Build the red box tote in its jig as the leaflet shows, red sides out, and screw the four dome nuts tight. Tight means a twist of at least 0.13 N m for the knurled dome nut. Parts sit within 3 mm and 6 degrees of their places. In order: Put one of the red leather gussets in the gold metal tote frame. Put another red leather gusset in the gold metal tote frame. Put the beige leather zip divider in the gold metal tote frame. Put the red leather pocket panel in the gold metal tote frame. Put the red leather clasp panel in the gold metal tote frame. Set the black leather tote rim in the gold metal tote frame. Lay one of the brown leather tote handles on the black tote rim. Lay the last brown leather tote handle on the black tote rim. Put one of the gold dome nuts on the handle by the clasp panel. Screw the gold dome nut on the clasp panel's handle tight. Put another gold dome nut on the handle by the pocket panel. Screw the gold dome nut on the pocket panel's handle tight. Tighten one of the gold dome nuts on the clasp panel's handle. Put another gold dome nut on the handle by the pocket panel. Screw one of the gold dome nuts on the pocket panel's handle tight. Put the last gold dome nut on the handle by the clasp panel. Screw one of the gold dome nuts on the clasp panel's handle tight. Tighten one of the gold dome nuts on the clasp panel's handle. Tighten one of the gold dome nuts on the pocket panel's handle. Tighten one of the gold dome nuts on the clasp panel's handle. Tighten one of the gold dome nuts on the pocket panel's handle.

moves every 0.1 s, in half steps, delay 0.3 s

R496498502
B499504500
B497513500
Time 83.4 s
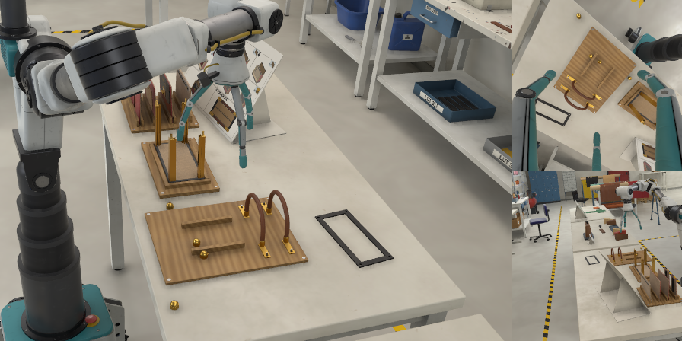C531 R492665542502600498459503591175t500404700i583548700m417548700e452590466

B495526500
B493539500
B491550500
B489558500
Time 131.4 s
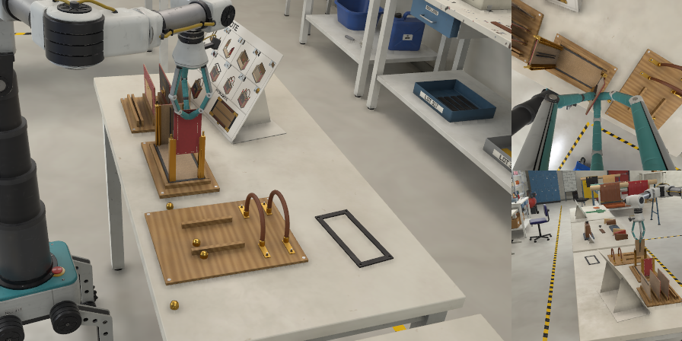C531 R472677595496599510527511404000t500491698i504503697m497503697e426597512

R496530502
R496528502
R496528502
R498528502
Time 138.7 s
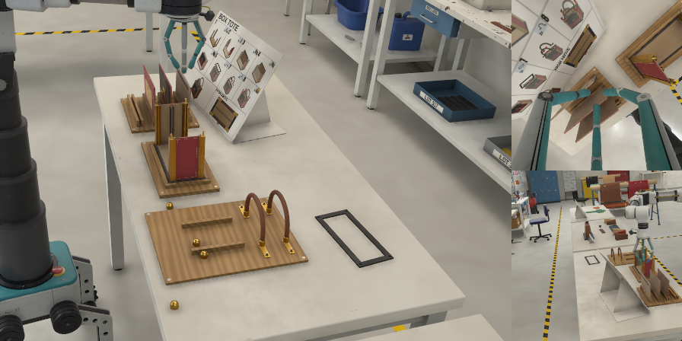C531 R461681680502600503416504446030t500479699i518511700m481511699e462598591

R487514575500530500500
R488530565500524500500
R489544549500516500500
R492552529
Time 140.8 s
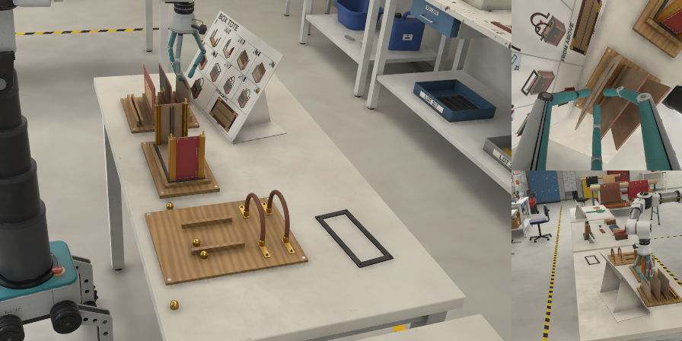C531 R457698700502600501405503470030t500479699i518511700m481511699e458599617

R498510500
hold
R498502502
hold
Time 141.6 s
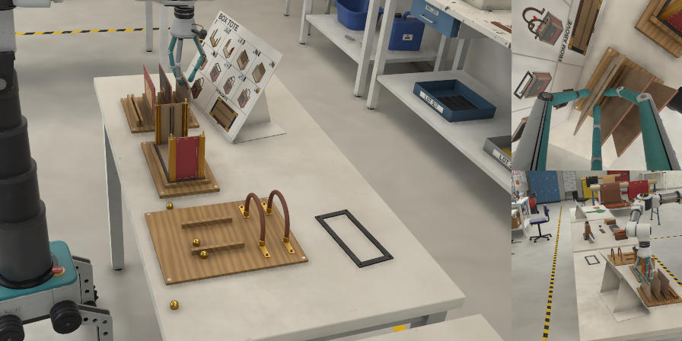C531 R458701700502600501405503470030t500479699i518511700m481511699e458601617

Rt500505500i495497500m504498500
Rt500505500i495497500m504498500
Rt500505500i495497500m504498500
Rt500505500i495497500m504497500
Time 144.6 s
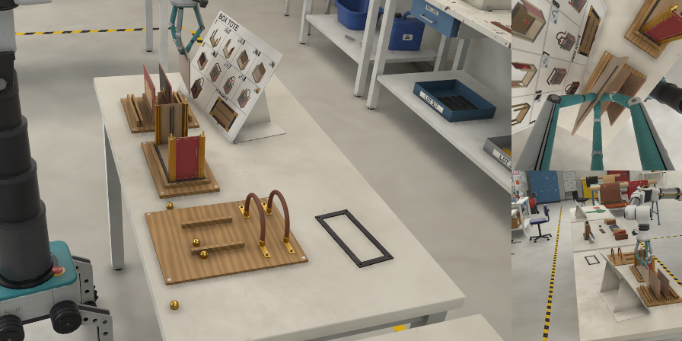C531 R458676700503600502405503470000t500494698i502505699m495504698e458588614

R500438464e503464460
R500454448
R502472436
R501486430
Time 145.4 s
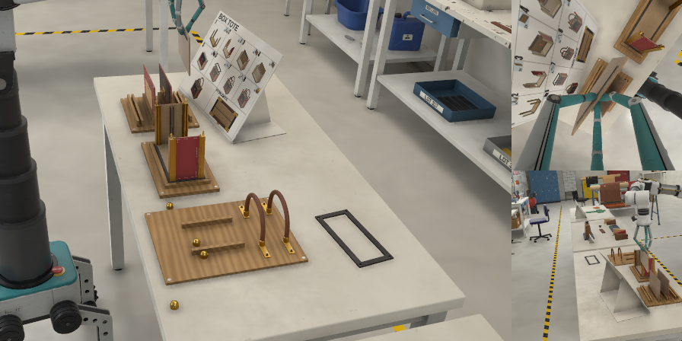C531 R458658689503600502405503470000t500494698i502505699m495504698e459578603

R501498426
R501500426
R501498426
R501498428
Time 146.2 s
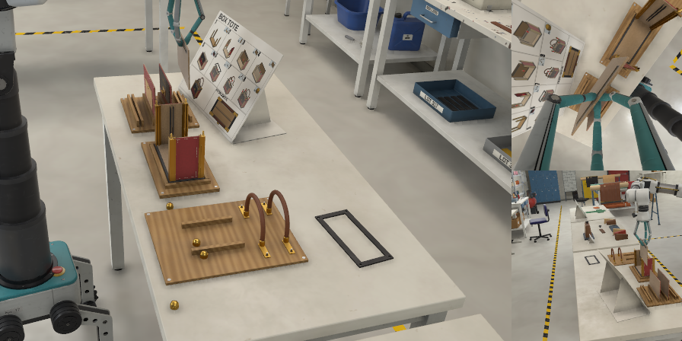C531 R460658665504600502405504470000t500494698i502505699m495504698e460578578

R501498426
R501498426
R501498426
R501498426
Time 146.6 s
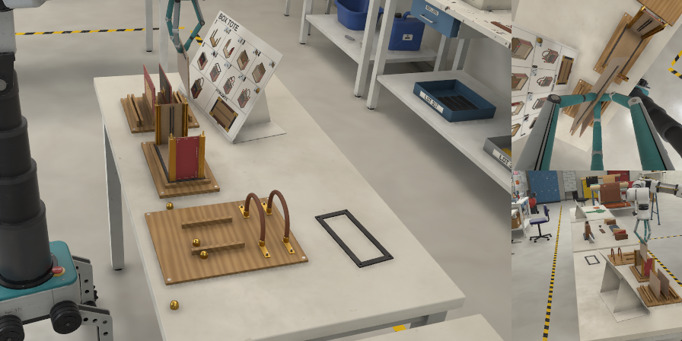C531 R461658653505600503405505470000t500494698i502505699m495504698e458578566

R501498426498500498500
R501498426
R501498428500500498500
R501498428
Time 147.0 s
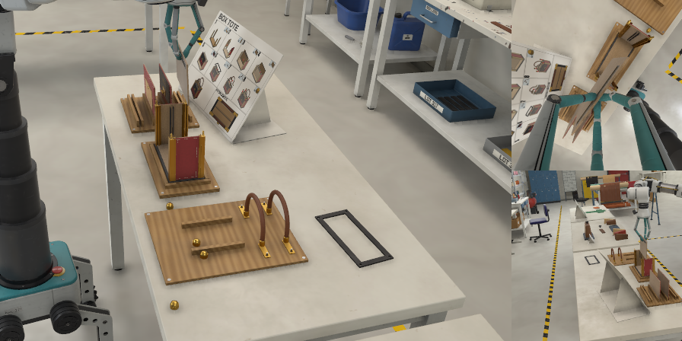C531 R462658641505600503405505470000t500494698i502505699m495504698e455580554

R501500428e461514422
R501502430
R500508438
R501514450
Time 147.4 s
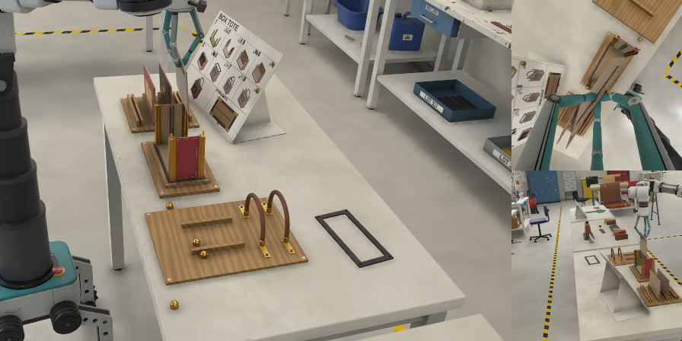C531 R463658629506600503405506470000t500494698i502505699m495504698e450582542

R500520464
R499522478498500498500
R497520490
R498514498
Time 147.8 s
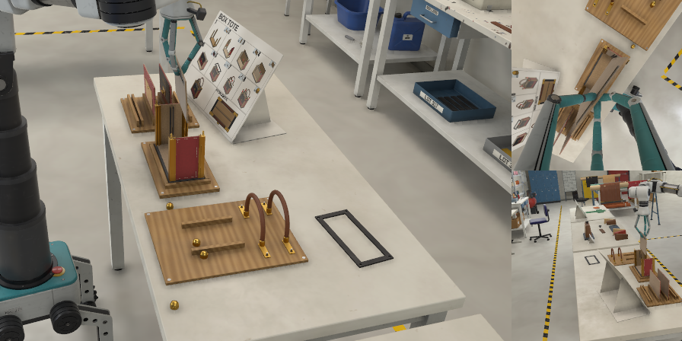C531 R463660618506600503405506470000t500494698i502505699m495504698e444584532

hold
hold
hold
R496496500502500500500
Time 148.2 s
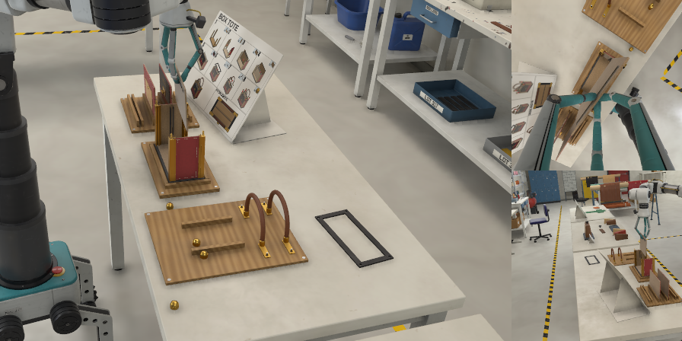C531 R463663615506600502405506470000t500494698i502505699m495504698e443586530

hold
hold
hold
R498498502500498500500
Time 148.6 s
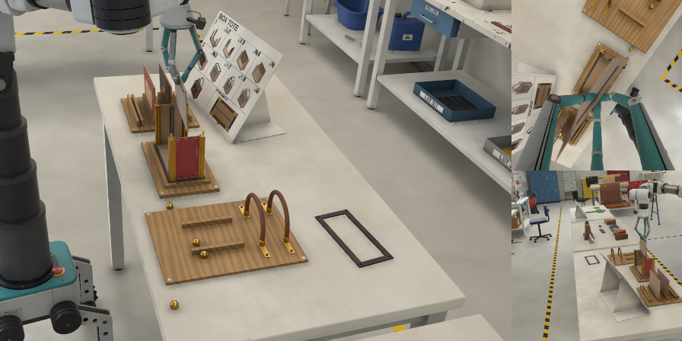C531 R464664615506600502405507470000t500494698i502505699m495504698e443586530

R498500502498498502500
R498502502498496502500
R498502502498496504500
R498502502498496504500
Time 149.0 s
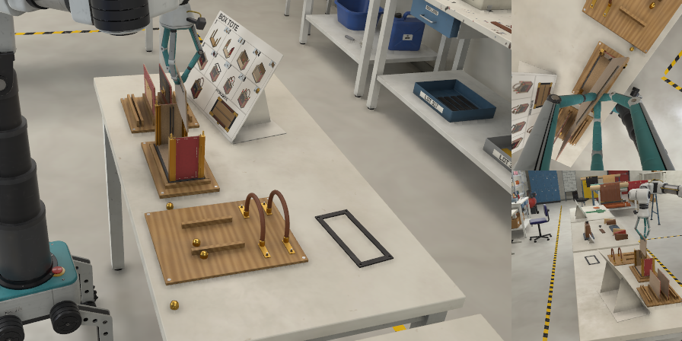C531 R464664615506600503405507470000t500494698i502505699m495504698e442586529

R498502502498494506500
R498504500496494506500
R498504502496494506500
R498504500
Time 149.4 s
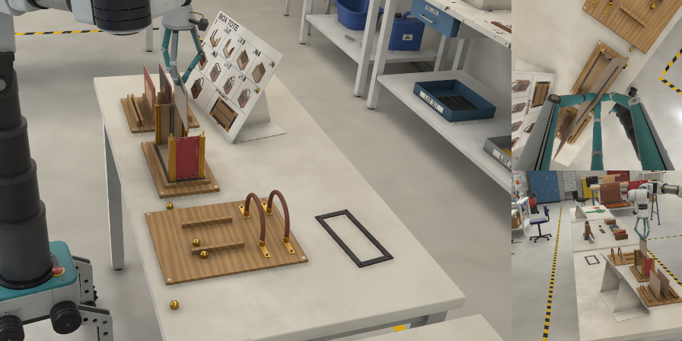C531 R464665615504600502405504468000t500494698i502505699m495504698e443587530

R498502500498496502500
hold
hold
R496498502500500500500
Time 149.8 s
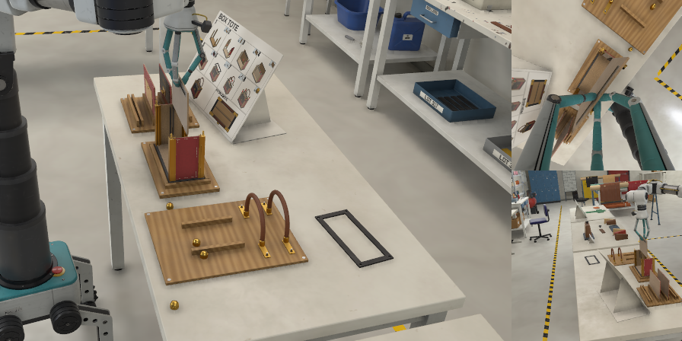C531 R464666615500600500406501465000t500494698i502505699m495504698e444587532

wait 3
R496500500
R496502500
R496504500
R496504502
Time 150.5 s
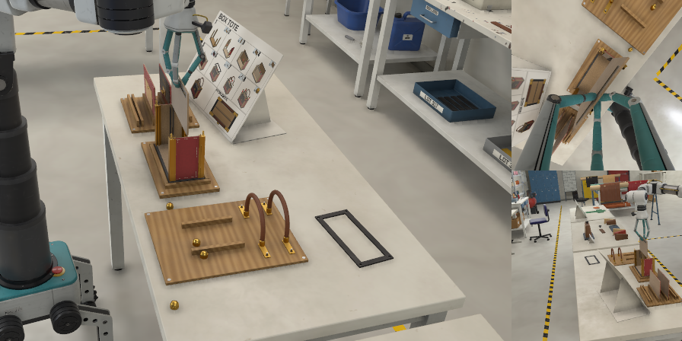C531 R464666615500600500407500464000t500494698i502505699m495504698e444587532

R496504502
R496508502
R498510500
R498512500500500502500
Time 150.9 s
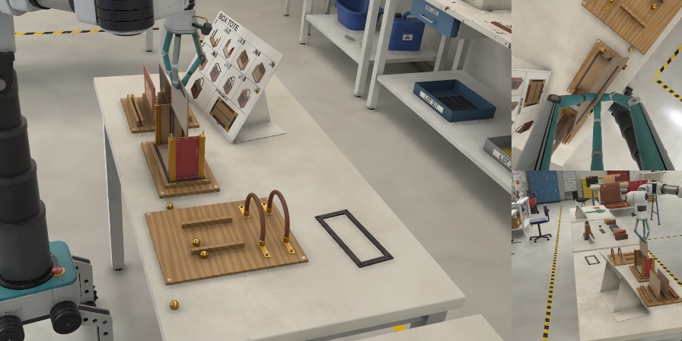C531 R464667615500600500407500464000t500494698i502505699m495504698e444587532

R498512500
R496512502
R496512502
R496510502
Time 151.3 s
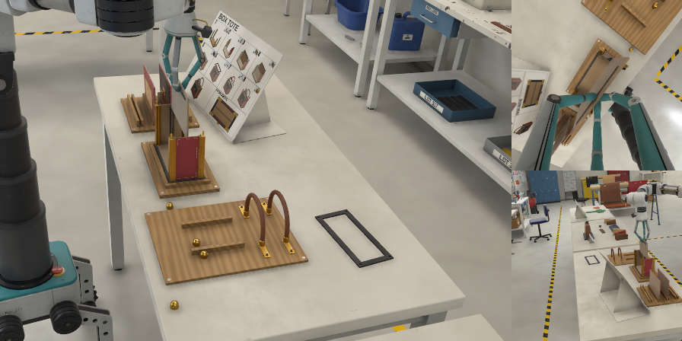C531 R464669615500600500407500464000t500494698i502505699m495504698e444588532

R496508502
hold
hold
hold
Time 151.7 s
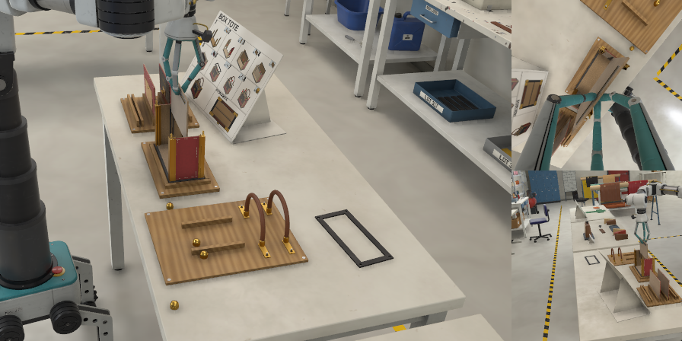C531 R464671615499600500407499464000t500494698i502505699m495504698e445589532

hold
R498500500
R498502500
R498508500
R496512500
R496520500
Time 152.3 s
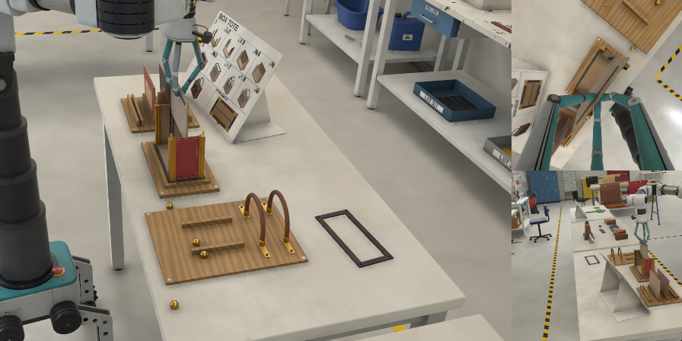C531 R464672615499600500407499464000t500494698i502505699m495504698e445589532

R496524502
R496526502e498504496
R496528502500502498500
R498528500
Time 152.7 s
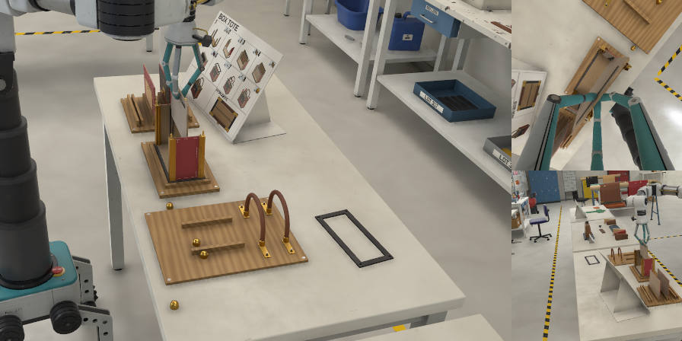C531 R464675615499600500407499464000t500494698i502505699m495504698e445590532

R498530500
R498530500
R498532500
R496532500
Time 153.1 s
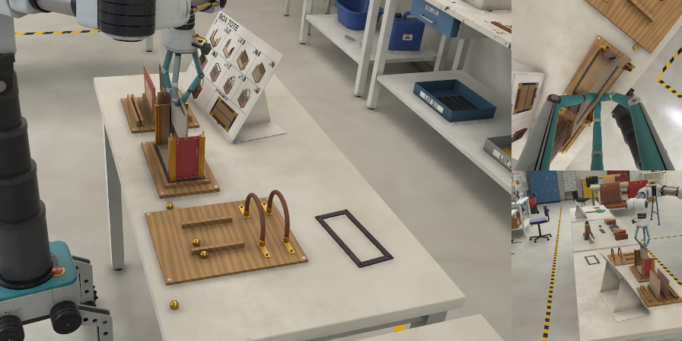C531 R464680615500600500406500465000t500494698i502505699m495504698e445591533

R496532500
R496530500
R498530502
R498530502
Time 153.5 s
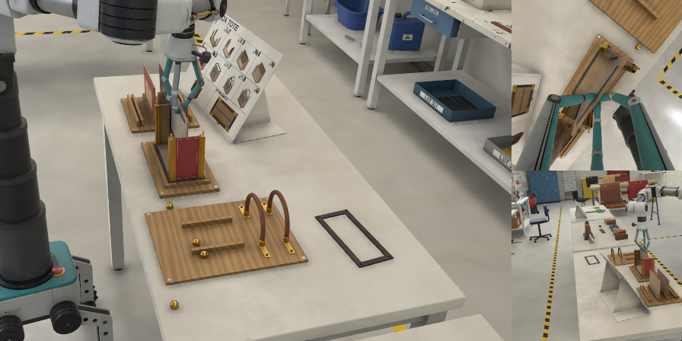C531 R464685615500600500406500465000t500494698i502505699m495504698e446592533

R496530502
R496528500
R496526500
R496524500
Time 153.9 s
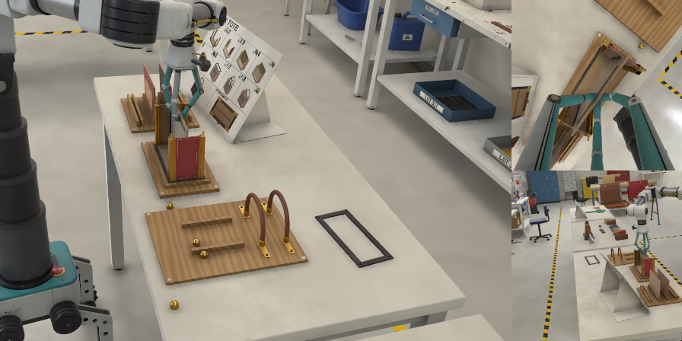C531 R464691615500600500406500465000t500494698i502505699m495504698e446594534

R496520502
R498516500
R498510500
hold
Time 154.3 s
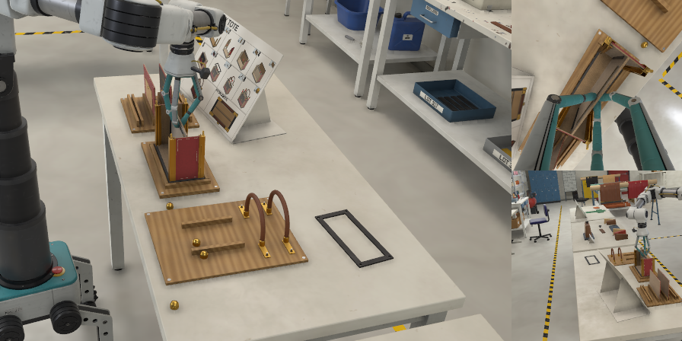C531 R464695615500600500406500465000t500494698i502505699m495504698e447596534

hold
hold
R496498502t500522490i472481483m528483484
Rt500508497i490493496m510494496
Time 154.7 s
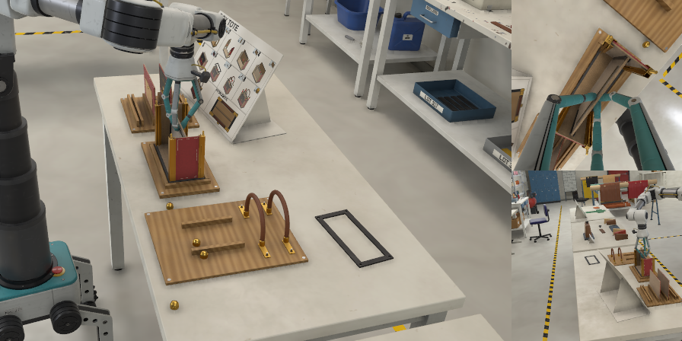C531 R464697614500600500406500465000t500494698i502505699m495504698e447597535

Rt500499500i501500500m499500500
Rt500499500i501501500m499501500
Rt500499500i501501500m499501500
Rt500499500i502501500m499501500
Rt500495500i506502500m496502500
Rt500487500i512504500m491504500
Rt500489501i512504500
Rt500494501i508502500m494502500
Rm497501501
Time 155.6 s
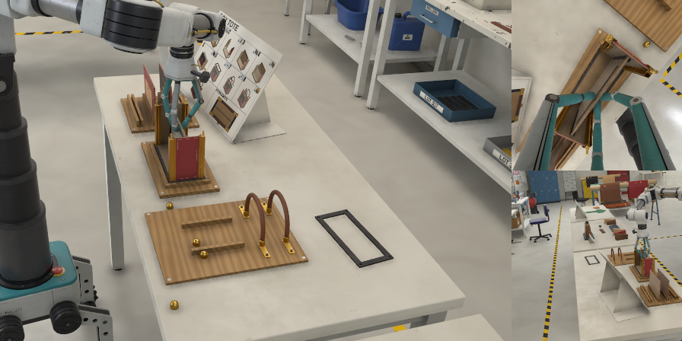C531 R464698615500600500406500465007t500490698i506507699m492507699e447597535

hold
hold
R498494500
R498488500
R498478500
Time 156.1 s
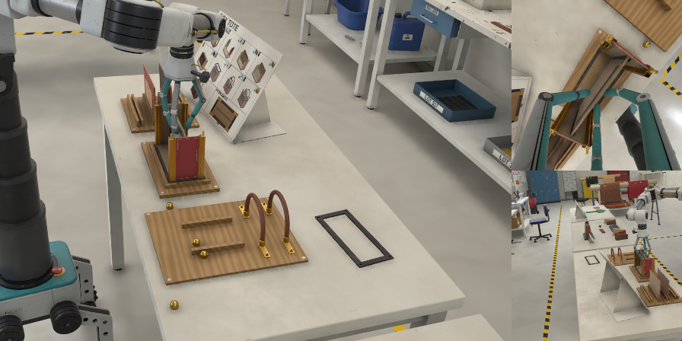C531 R464698615500600500406500465028t500479699i517510699m482511700e447597535

R496470500e493486490
R496458500
R496450502
R494440506
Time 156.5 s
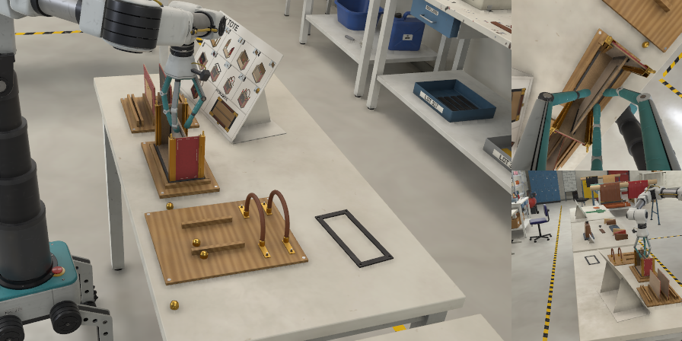C531 R464696615500600500406500465028t500479699i517510699m482511700e447597534

R491438515
R486444531
R477456546
R474472560500502498500
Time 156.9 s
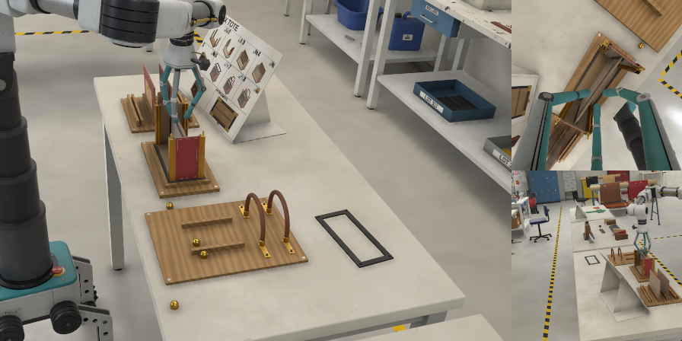C531 R463688615500600500406500465028t500479699i517510699m482511700e446594534

R470486566
R469494568e530488558
R469498568500502500500
R469498568
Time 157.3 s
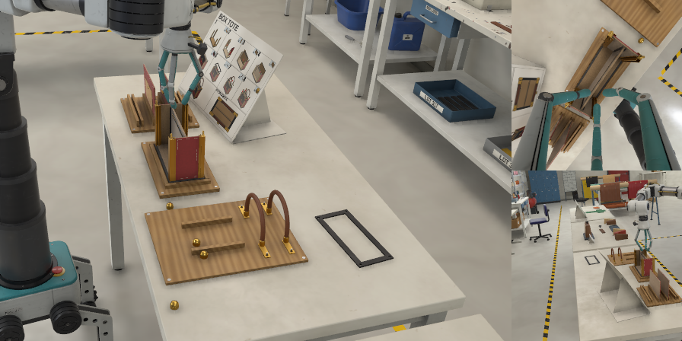C531 R461681622500600500406501465028t500479699i517510699m482511700e449591538

R469500568
R469498568502502500500
R469498568
R469498568
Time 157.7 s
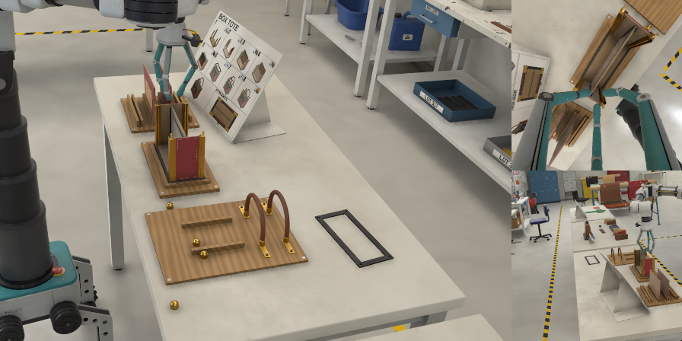C531 R456681633501600500406501466028t500479699i517510699m482511700e454589548

R469498568500502498500e518494563
R471498568
R471498568
R471498568
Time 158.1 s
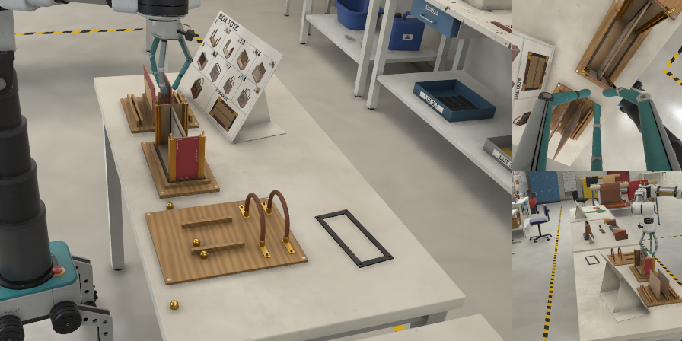C531 R451681644501600501406501467028t500479699i517510699m482511700e458589559

R471500568502502500500
R469500568
R471498568
R469496568
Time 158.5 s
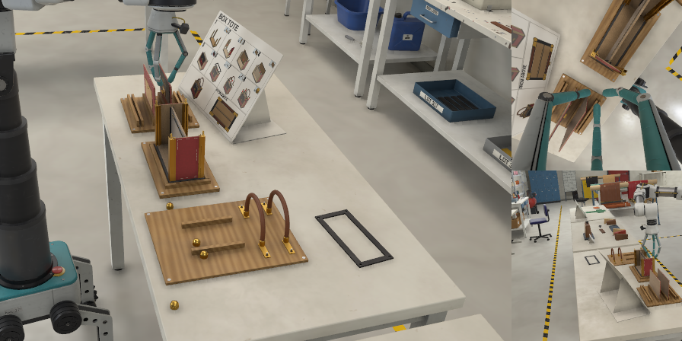C531 R447681655501600500405501468028t500479699i517510699m482511700e461588571

R468496566500502498500e502496566
R468498566
R468498566
R468498566502502500500
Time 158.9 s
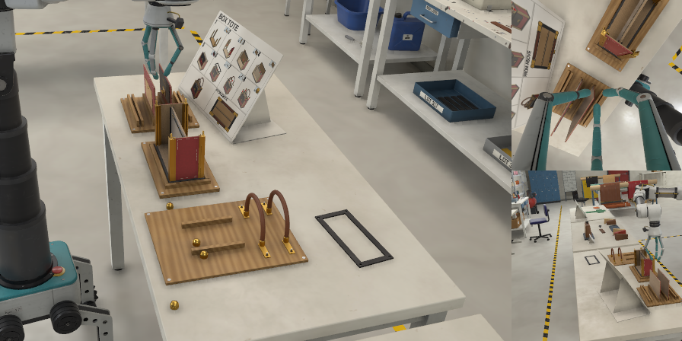C531 R443681666501600501405502469028t500479699i517510699m482511700e462589583

R468498566502502500500
R468498566
R469502568
R470512564502502498500
